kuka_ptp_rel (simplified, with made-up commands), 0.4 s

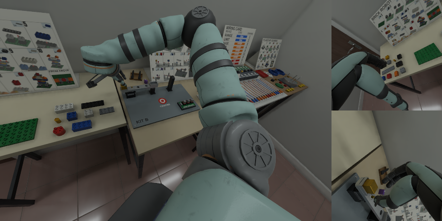R joints 121 65 -111 107 -148 106 -133, 569 -298 918, -17 -45 -87, 92 -39 2, 30, tips 13 18 104, 17 61 106, 3 61 105. L joints 106 90 -54 118 124 -107 90, 493 253 1101, 0 0 -100, -100 0 0, 81, tips 13 10 103, 18 -89 104, 3 -90 105. Torso joints 154. Base. Head -49 41. Camera 176 -63 1260, 32 -57 -75, -73 -65 19

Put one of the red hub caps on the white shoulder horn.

R: PTP_REL {A1 5.94, A2 14.73, A3 -4.01, A4 8.14, A5 0.02, A6 8.73, A7 3.10}
R: GRIP(31.1)
L: PTP_REL {A1 -0.09, A2 -0.08, A3 -0.02, A4 -0.15, A5 -0.10, A6 0.06, A7 -0.12}
